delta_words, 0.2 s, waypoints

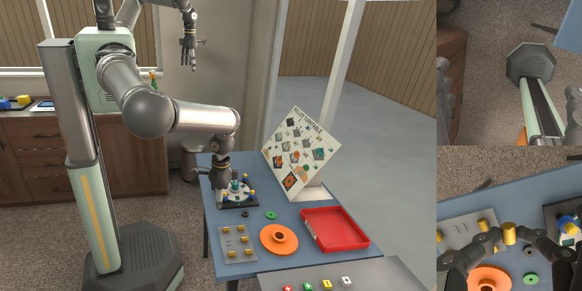R 25 599 680, 1 100 -1, 2 1 100, 13, tips 0 -17 145, 23 79 144, 0 14 146, -23 86 141. L -138 280 1366, 0 100 0, 34 0 -94, 126, tips 0 76 145, 23 -74 147, 0 -74 147, -23 -74 147. Base. Camera 696, 2 48 88, 100 -4 0

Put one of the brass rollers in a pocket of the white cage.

R left 5 up 3 away 55 cw 6 tipleft 1 close 13t500506498i500498501m500490496r500494503 L right 0 tipaway 0 B500500500
